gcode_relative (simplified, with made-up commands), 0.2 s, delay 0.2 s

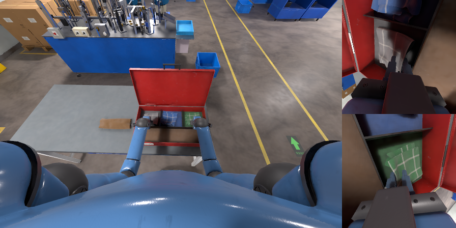R 536 -190 841, 50 0 -87, 87 -2 50, 19. L 538 179 841, 50 1 -87, -87 1 -50, 19. Base. Head 0 58. Camera 100 0 1671, 53 0 -85, 0 -100 0

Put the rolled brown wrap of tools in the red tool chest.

T1 G91 G1 X-5.9 Y1.0 Z15.2
T2 G91 G1 X-5.0 Y0.1 Z14.8
